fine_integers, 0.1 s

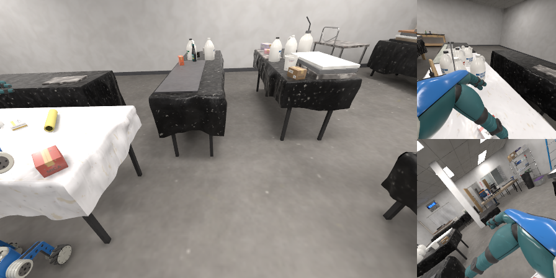R 419 -466 1163, 81 -55 -21, -56 -83 0, 96, tips 15 -12 123, 21 106 124, 4 106 125. L 687 232 1097, 70 -4 -72, -6 -100 0, 96, tips 15 12 123, 21 -106 124, 4 -106 125. Base. Camera -212 -1299 1349, 81 7 -58, 5 -100 -4
41854,-46632,116300,20956,-6403,16944,9600,1501,-1203,12307,2123,10563,12425,403,10632,12533,68712,23205,109674,28890,-948,11759,9600,1517,1197,12310,2120,-10566,12424,407,-10620,12530,0,0,0

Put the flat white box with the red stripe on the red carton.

41798,-46594,116231,20961,-6410,16952,9600,1500,-1198,12309,2123,10560,12426,403,10630,12534,70649,25530,105341,29733,1286,10768,9600,1514,1192,12311,2123,-10561,12426,407,-10614,12531,0,0,0
